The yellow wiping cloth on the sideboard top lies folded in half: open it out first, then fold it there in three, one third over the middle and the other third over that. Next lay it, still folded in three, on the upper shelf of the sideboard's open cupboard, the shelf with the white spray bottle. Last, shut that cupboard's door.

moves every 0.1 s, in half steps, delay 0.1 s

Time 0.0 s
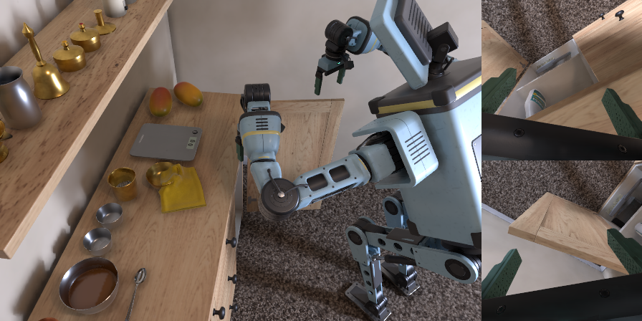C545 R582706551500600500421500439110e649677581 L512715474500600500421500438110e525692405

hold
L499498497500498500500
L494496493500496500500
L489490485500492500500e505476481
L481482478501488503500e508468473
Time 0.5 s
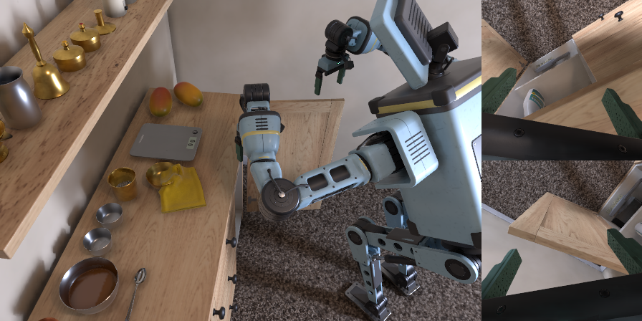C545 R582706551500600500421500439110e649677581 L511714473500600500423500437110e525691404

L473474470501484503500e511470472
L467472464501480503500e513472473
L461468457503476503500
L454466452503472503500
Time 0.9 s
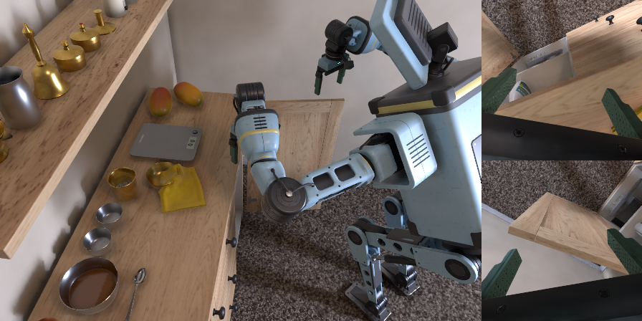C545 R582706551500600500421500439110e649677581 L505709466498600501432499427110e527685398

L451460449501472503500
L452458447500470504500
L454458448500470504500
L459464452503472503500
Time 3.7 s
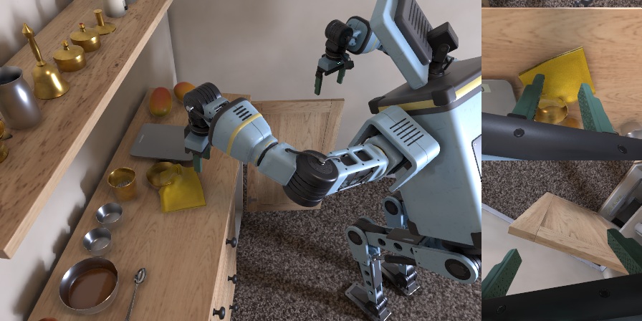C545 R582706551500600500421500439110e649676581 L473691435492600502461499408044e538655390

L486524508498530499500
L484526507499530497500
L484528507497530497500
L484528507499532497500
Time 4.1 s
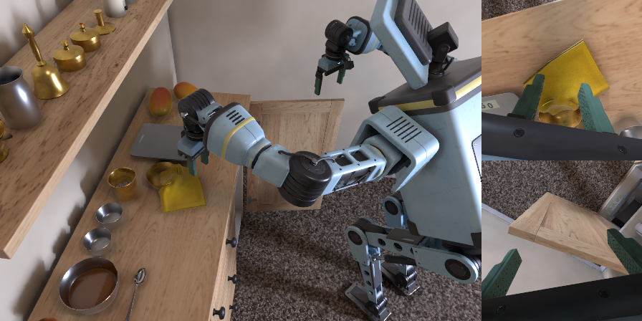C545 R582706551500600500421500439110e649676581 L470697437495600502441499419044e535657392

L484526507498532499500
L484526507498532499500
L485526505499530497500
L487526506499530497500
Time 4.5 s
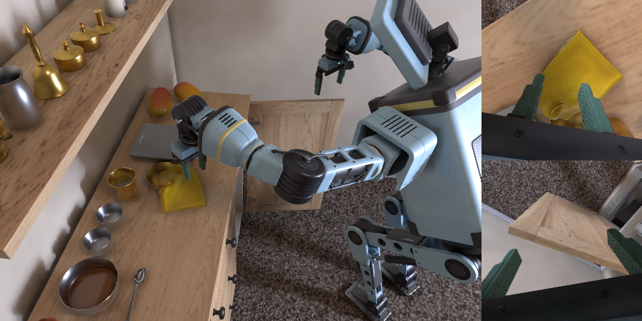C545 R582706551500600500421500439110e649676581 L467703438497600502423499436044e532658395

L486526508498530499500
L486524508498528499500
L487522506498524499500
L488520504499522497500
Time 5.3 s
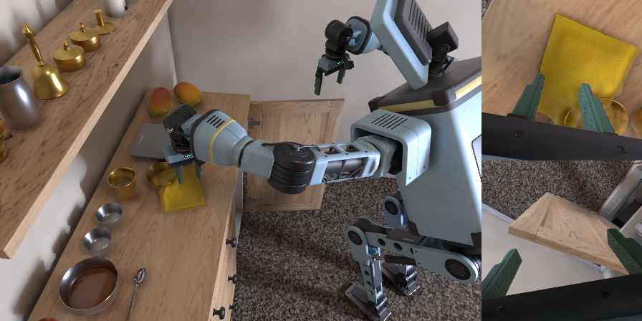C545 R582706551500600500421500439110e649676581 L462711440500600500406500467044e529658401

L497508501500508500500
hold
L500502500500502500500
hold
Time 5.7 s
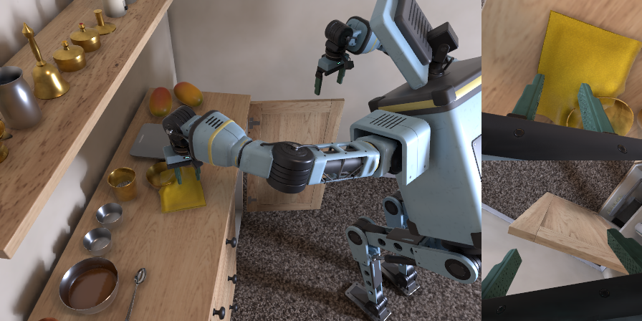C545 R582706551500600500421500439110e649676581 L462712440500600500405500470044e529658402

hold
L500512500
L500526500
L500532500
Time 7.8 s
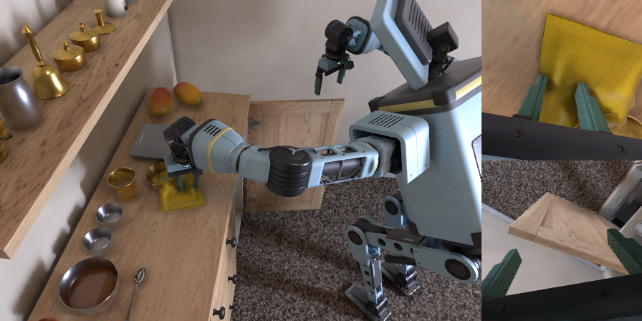C545 R582706551500600500421500439110e649677581 L461721440500600500404500470037e528661402

hold
hold
L496502499500500500493
L493502497
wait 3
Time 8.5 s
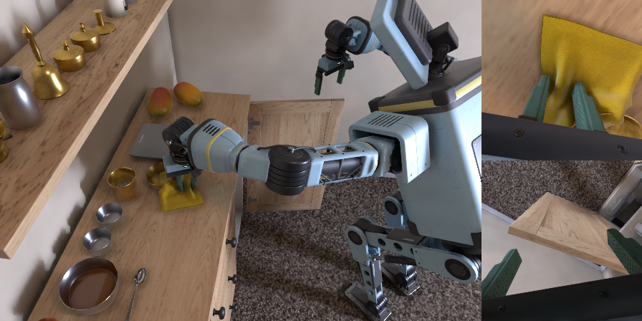C545 R582706551500600500421500439110e649676581 L460721440500600500404500471030e528661403

hold
hold
L496502499500500500493
L493502497
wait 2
L498502499
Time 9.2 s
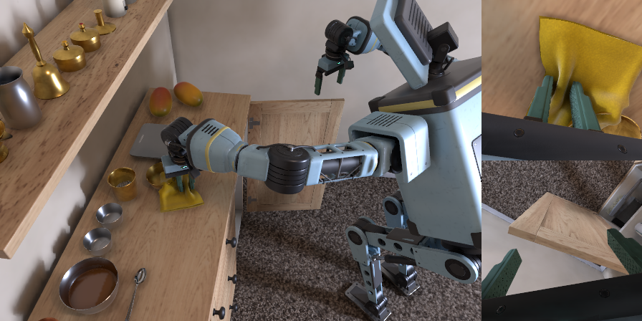C545 R582706551500600500421500439110e649676581 L459721440500600501404500471023e527661403

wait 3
L496502499500500500492
L492502499
hold
L498504499
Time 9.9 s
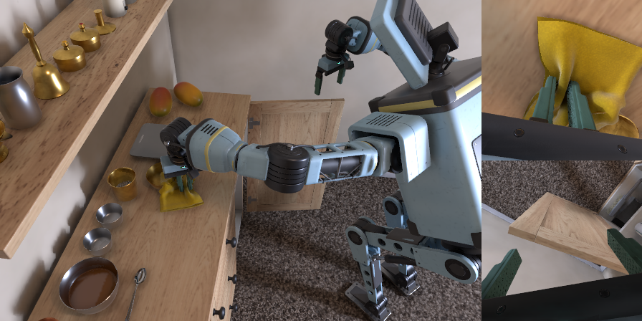C545 R582706551500600500421500439110e649676581 L458721439500600501404500470016e527661404

hold
hold
L498502499498500499497
L498502499498500499509
L500504500500500500500
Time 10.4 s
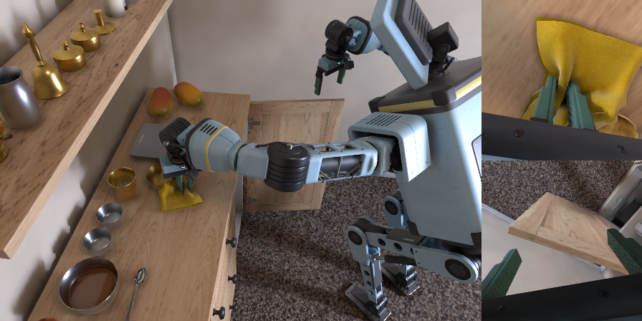C545 R582706551500600500421500439110e649676581 L458721439500600500404500470013e527660405

hold
hold
L498502499500500500493
L496502499501500498493
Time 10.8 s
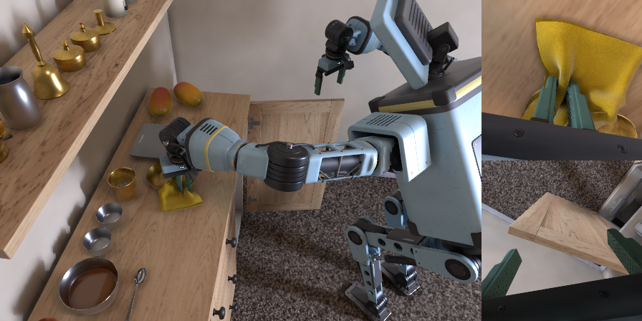C545 R582706551500600500421500439110e649676581 L458721439500600500404500470015e527660405

L496504499501500498495
L498504499500500500495
hold
hold
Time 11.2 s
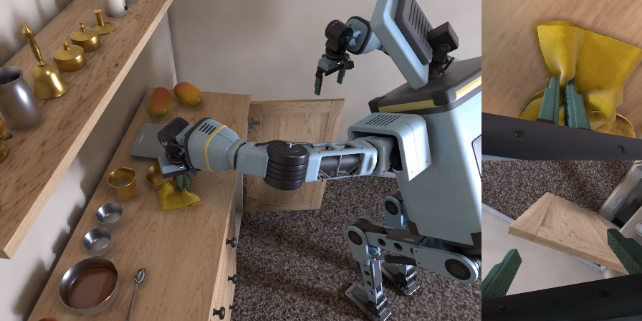C545 R582706551500600500421500439110e649676581 L457721439500600501405500470008e527660405

L500492500499500502500
L498478499499500504500
L496472499498500506500
L496468499498500506500
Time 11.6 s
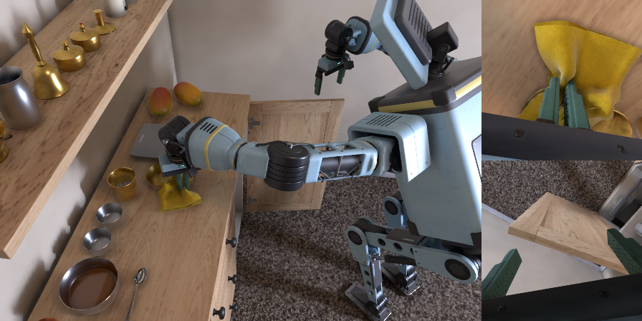C545 R582706551500600500421500439110e649676581 L457718439498600500405498470008e527659404

L496468500498500506500
L496468500498500506500
L496470500497500507500
L496470500497500507500
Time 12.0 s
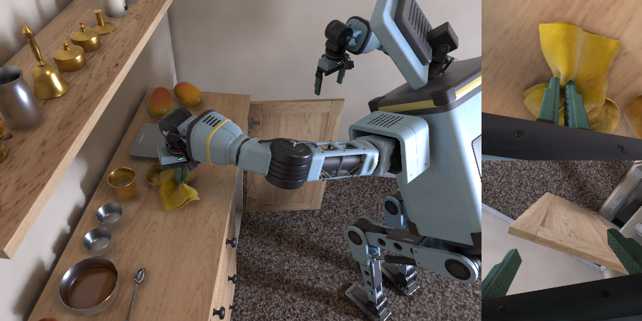C545 R582706551500600500421500439110e649676581 L456711439493600498405493470008e528657404

L494470498498502506500
L494470498498502506500
L494470498498500506500
L497472497498500506500
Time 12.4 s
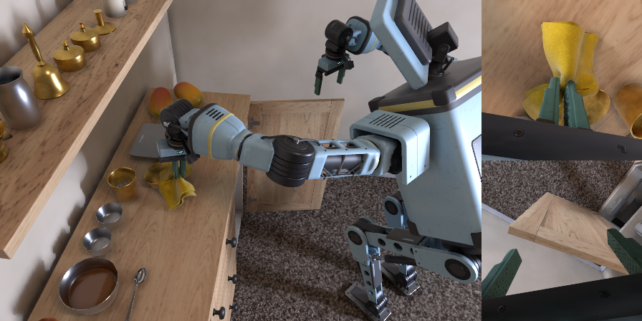C545 R582706551500600500421500439110e649676581 L455705439489599497405488471008e529654404

L499482497499500504500
hold
hold
hold
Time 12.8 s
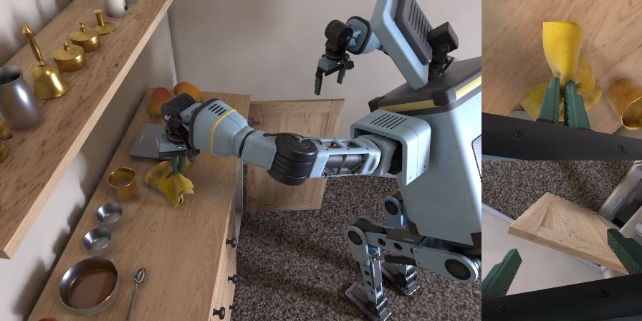C545 R582706551500600500421500439110e649676581 L455702438487599496405486471008e529654404

hold
hold
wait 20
L495498507
L491498512
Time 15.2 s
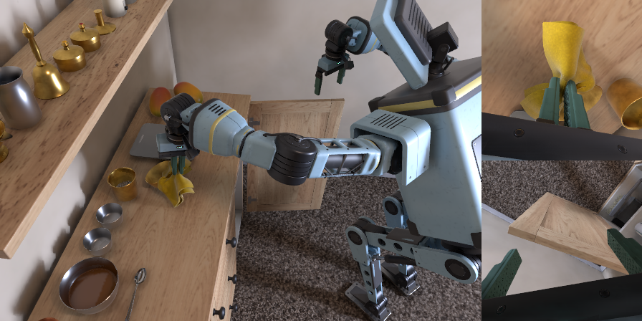C545 R582706551500600500421500439110e649676581 L455702438487599496405487471008e529654404

L489500511
L488500508
L488498510
L487500512
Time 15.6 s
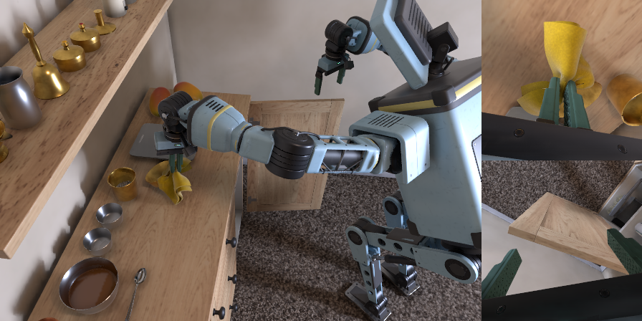C545 R582706551500600500421500439110e649676581 L453701440487599496405487471008e528652408

L489500511
L490500509
L493500506
hold
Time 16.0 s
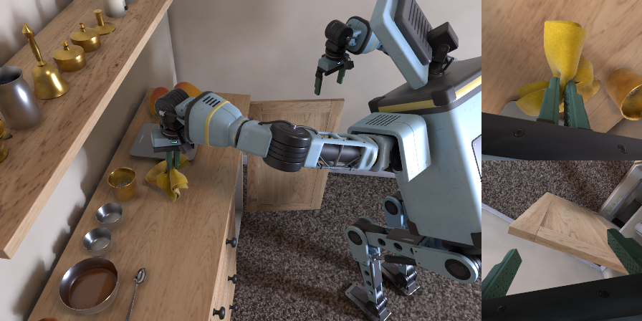C545 R582706551500600500421500439110e649676581 L450701443487599496405487471008e527651412

hold
hold
hold
L505504491
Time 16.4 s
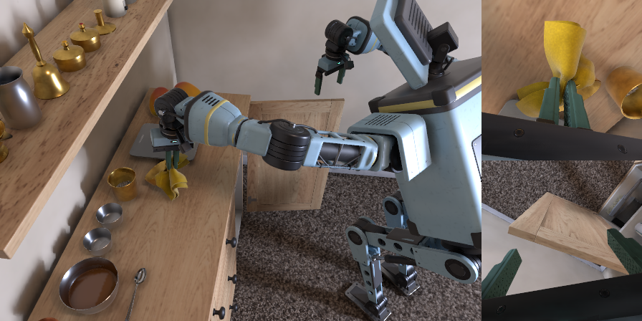C545 R582706551500600500421500439110e649676581 L450701443487599496405486471008e527651412

L512506485
L517508485
L517506489
L513504501
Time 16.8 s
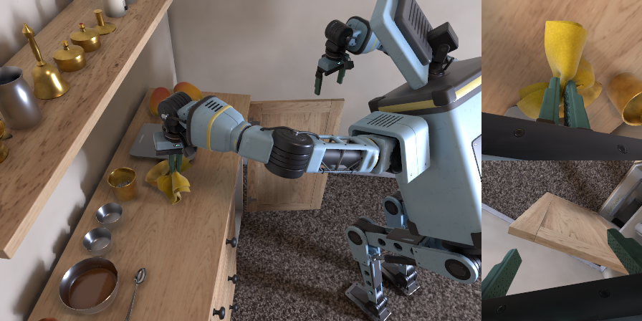C545 R582706551500600500421500439110e649677581 L453703440487599496405486471008e529653406

L510500512
L508498518
L506498517
L499500508
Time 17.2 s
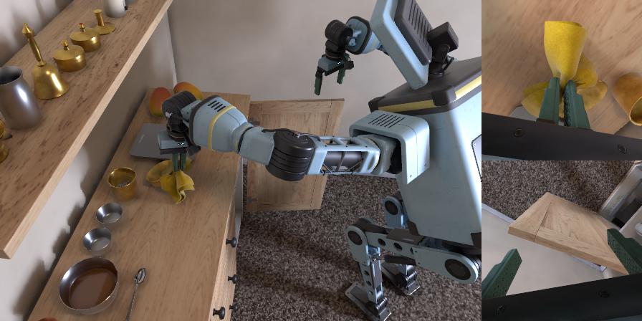C545 R582706551500600500421500439110e649676581 L455703443487599496405486471008e529652406

L488500498
L483500494
L484500492
L489500485
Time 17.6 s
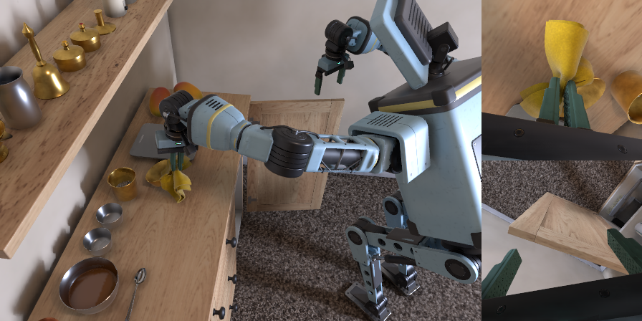C545 R582706551500600500421500439110e649676581 L452703442487599496405487471008e528652409

L493500478
L495500474
L496500477
L506500490e507498488
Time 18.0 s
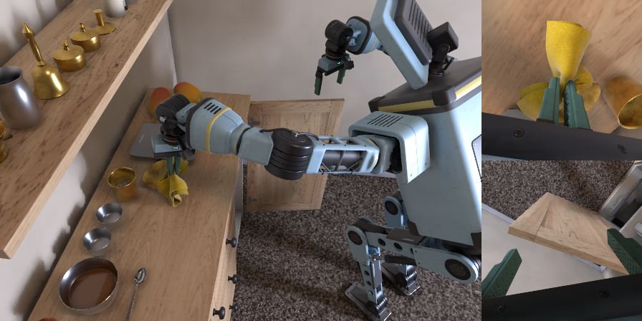C545 R582706551500600500421500439110e649676581 L451703437487599496405487471008e528654407

L516500502499500502500
L518498509
L517498511
L511500515
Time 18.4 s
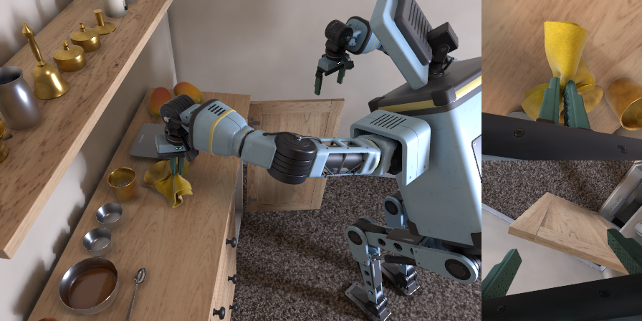C545 R582706551500600500421500439110e649677581 L455703439486599496405486471008e530653404

L505502519
L502502522
L498500521
L494500510
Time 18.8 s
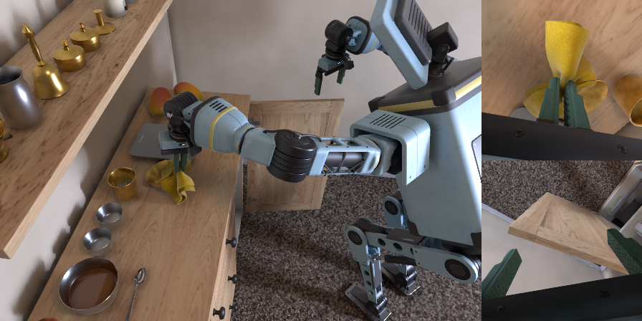C545 R582706551500600500421500439110e649677581 L456703442487599496405486471008e529652405

L487498501
L482500495
L482500491
L489500485
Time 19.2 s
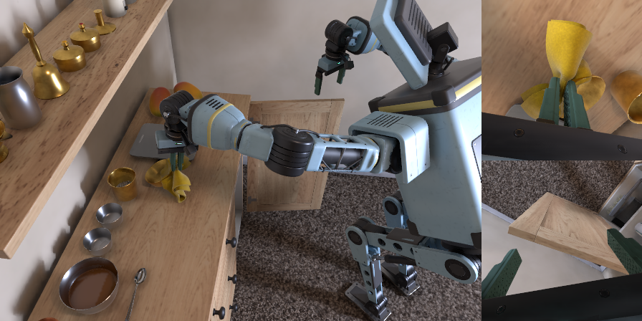C545 R582706551500600500421500439110e649677581 L452703442487599496405486471008e528652409

L493500478
L497500475
L499500476
L507500488
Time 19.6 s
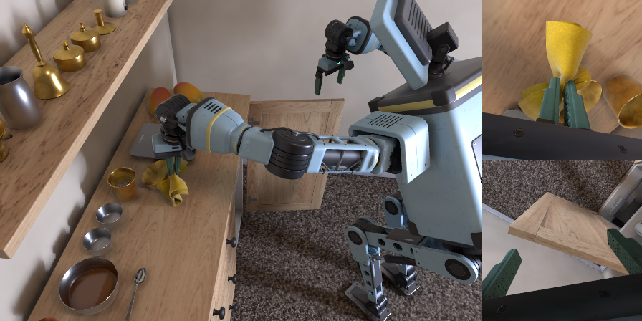C545 R582706551500600500421500439110e649677581 L451703438487599496405486471008e528653407

L515500501
L520500510
L518498509
L507494503
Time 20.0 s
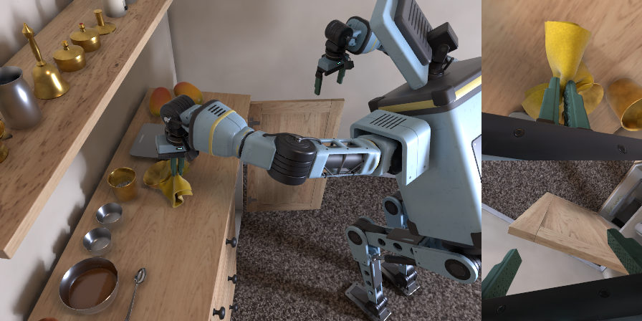C545 R582706551500600500421500439110e649677581 L455703438486599496405486471008e530654403

L498490499
hold
L498498499
hold
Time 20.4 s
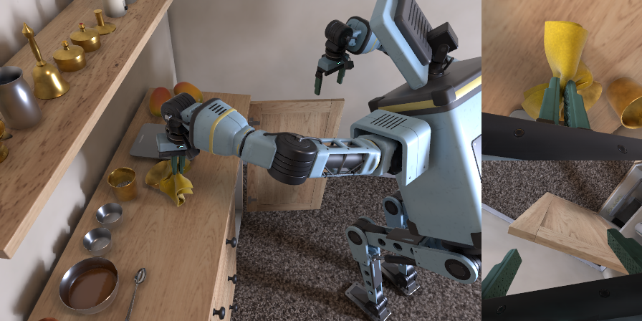C545 R582706551500600500421500439110e649677581 L455702438487599496405486471008e530653404

hold
hold
hold
L502494501
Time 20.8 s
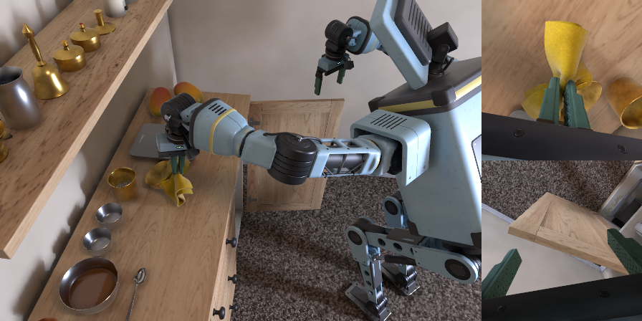C545 R582706551500600500421500439110e649677581 L455702438486599496405486471008e530653404

L503490503
L502488505
L502488505
L502488505
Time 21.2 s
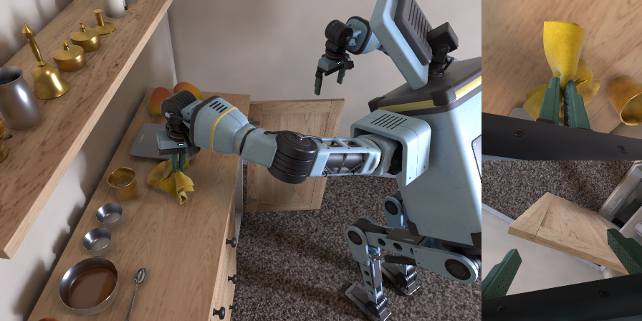C545 R582706551500600500421500439110e649677581 L455699439487599496405486471008e530652404

L502488505
L502488505
L501488503
L503488503
